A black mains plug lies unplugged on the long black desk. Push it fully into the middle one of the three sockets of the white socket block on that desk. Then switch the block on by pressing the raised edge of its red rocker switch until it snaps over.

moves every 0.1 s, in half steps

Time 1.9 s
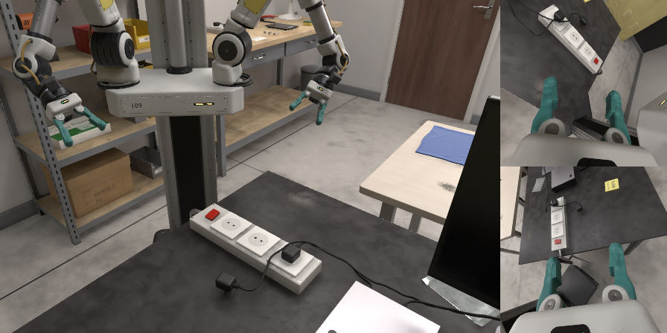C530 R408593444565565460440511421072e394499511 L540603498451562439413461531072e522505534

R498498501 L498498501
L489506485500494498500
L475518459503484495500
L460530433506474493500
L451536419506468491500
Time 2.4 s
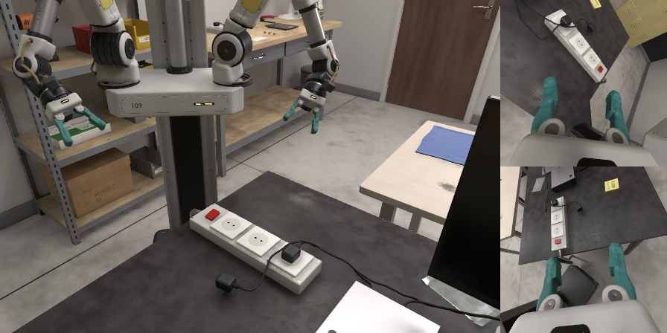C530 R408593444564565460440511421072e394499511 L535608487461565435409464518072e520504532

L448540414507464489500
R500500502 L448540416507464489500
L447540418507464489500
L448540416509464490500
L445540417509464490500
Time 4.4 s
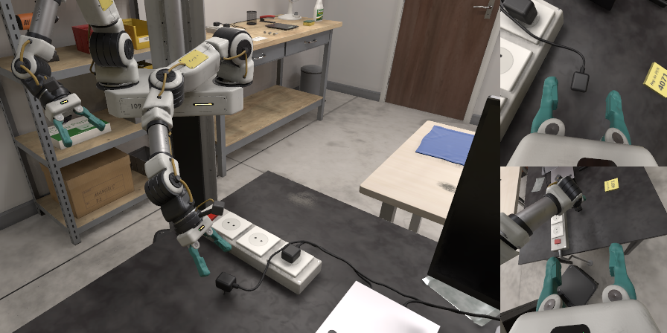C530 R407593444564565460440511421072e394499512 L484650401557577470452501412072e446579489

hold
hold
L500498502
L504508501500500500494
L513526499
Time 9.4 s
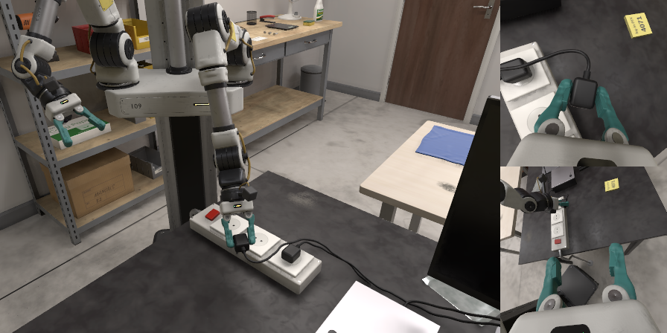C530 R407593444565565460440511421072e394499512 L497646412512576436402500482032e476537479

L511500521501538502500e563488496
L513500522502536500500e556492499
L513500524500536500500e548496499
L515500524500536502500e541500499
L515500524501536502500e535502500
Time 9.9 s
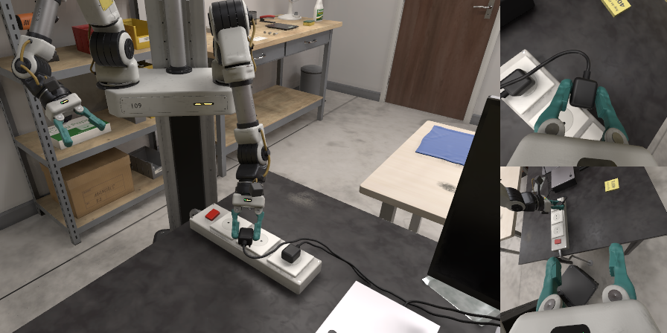C530 R408593444565565460440511421072e394499511 L499646417489576436401500516032e489535479

L515502524502536500500
L515502524502536500500
L514502526502536500500
L516502526502536500500
L520504529500536500500
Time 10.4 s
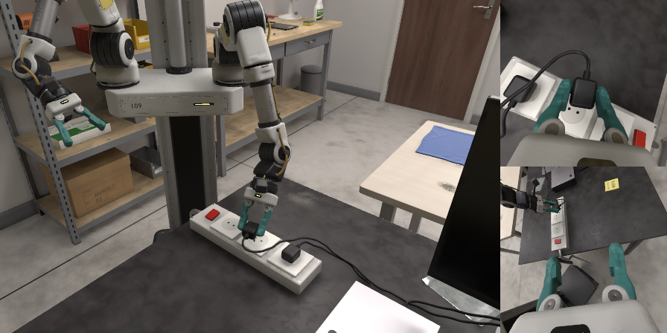C530 R408593444565565460440511421072e394499511 L502646423468576443412500548032e498535480

L523508534500534500500
L524512538502528499500
L524514537502522499500
L515510524
L506504510500504500500
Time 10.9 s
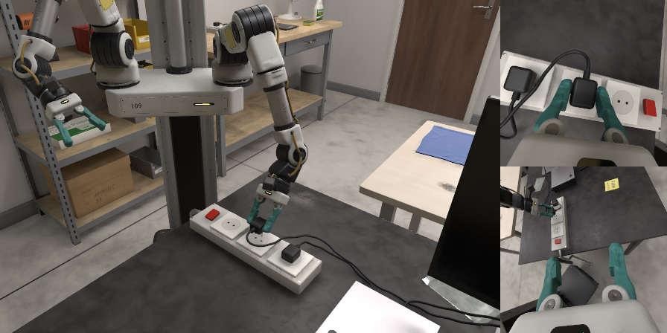C530 R408593444564565460440511421072e394499511 L506649431458576451423500564032e503538480

hold
hold
L500508502502500499500
L500518502503502497500
L500522502
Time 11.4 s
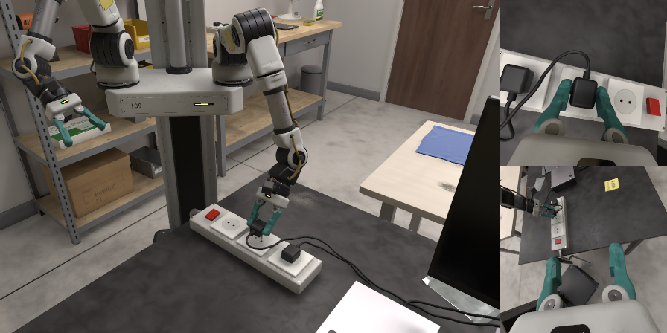C530 R408593444564565460440511421072e394499511 L506652431459578453424500565032e503540479

L500518500
L500518502
L501520502
L501524502
L501524502
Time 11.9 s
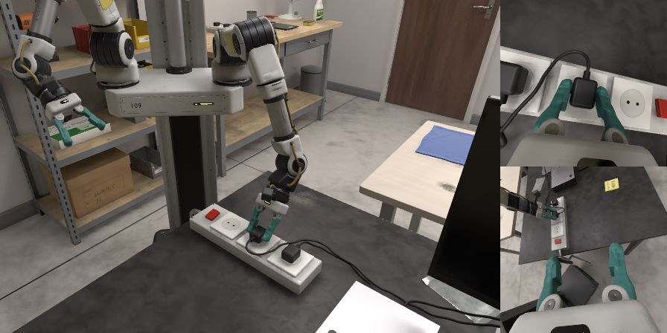C530 R407593445565565460440511421072e394499511 L506656431458577452425500566032e504544478

L501522502
L501522502
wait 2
L501508502
L500502502500500500515
L500500502500500500513
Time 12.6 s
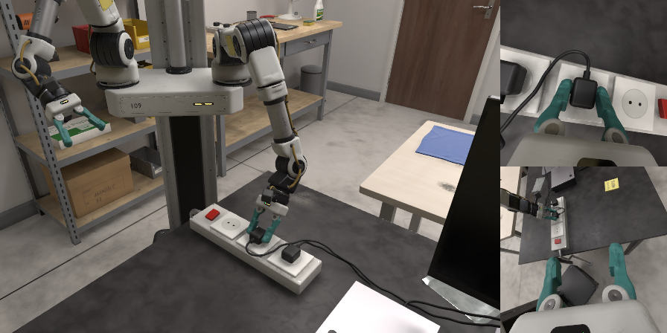C530 R407593444565565460440511421072e394499511 L506657431458577451425500566032e504546477

hold
hold
L499492504
L504466509
L506442518502496499500
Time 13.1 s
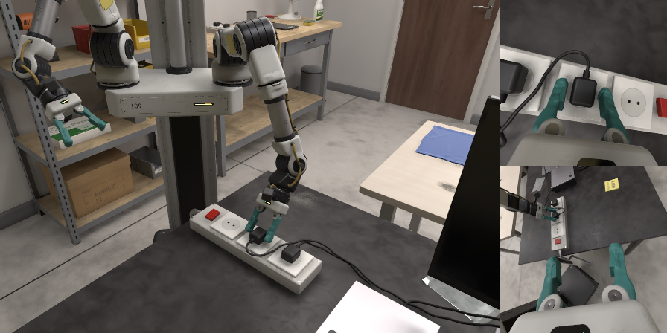C530 R408593444564565460440511421072e394499511 L507655431458577452425500566046e504543478

L489448530507486496500
L466468539514474495487
L453488542518468494500
L451500544518466492483
L448504545518468492500
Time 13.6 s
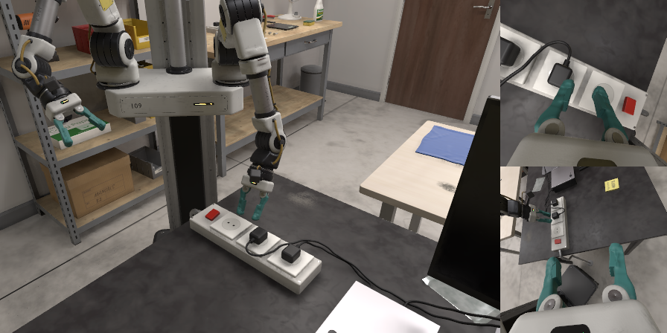C530 R408593444564565460440511421072e394499511 L498647441473584453412498547018e494529482

L448504545520468492481
L448504545520468492500e427484512
L448506545518468492500
L448514545516470492500
L448522547514474493500
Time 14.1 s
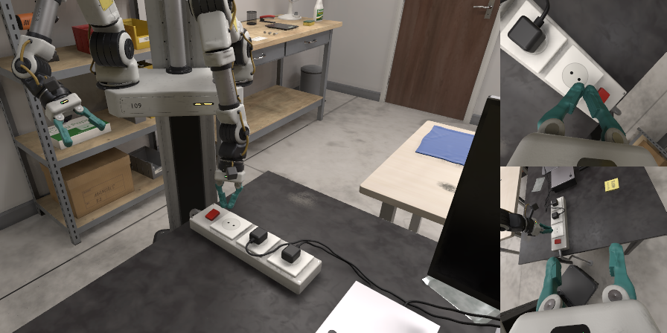C530 R407593444564565460440511421072e394499511 L485650452491592463402498519000e476525485

L457530541509484496500
L470532530503494497500
L484522517
L494508507
hold
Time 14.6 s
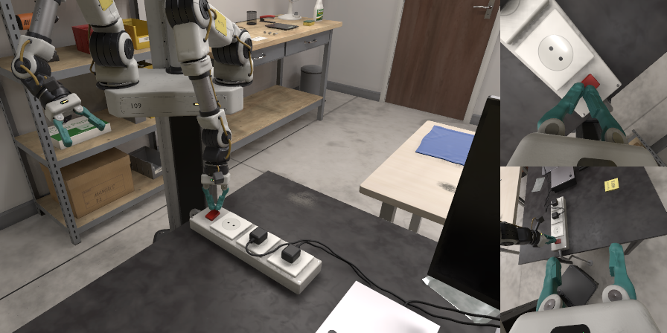C530 R407593444564565460440511421072e394499511 L477656459497594466401501511000e465531486

L501498502
hold
L500504500
L498510500500500502500
L500512500
L501510502
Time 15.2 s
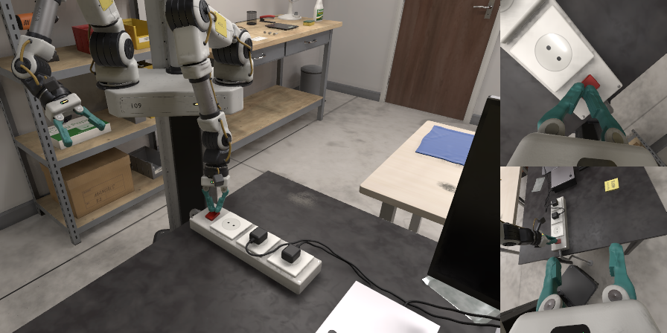C530 R407593444565565460440511421072e394499511 L477658458496594466401500512000e465532485

L501510502
L500512500
hold
hold
L501476506
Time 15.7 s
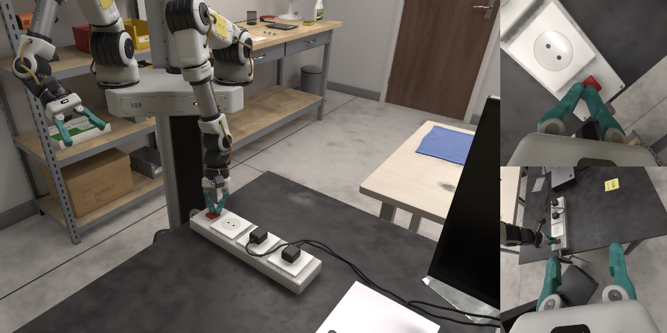C530 R407593445565565460440511421072e394499511 L477659459496594466401500512000e464534484

L501446515500500502536
L504426534
L509426551500500500540
L508436555500500500540
L505452548500500500540
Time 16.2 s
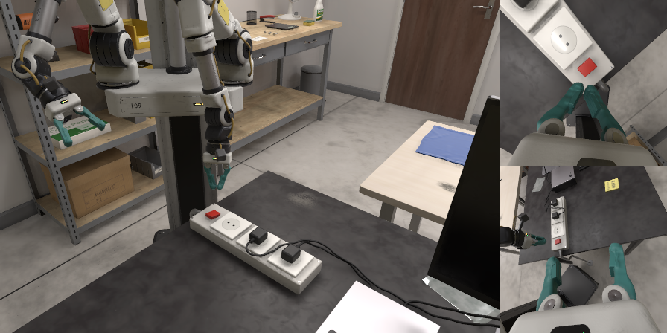C530 R407593445565565460440511421072e394499511 L478642468495594466401499512009e467517495

L503472530500500500540
L504490511500500500538
hold
hold
hold
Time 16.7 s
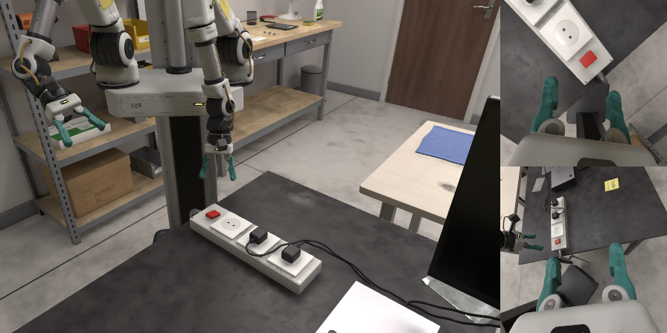C530 R407593444565565460440511421072e394499511 L479639471495594466401499512072e468514499

hold
hold
hold
hold
hold
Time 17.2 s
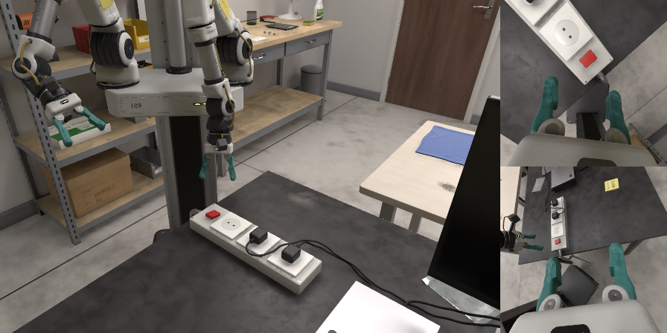C530 R407593444565565460440511421072e394499511 L479639471495594466401499512072e468514499

hold
hold
hold
hold
hold
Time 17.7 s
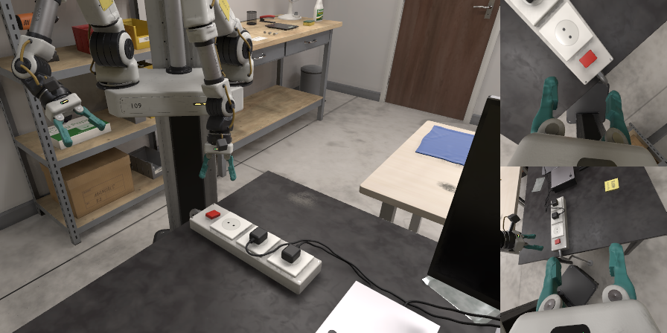C530 R407593444565565460440511421072e394499511 L479639471495594466401499512072e468514499

done
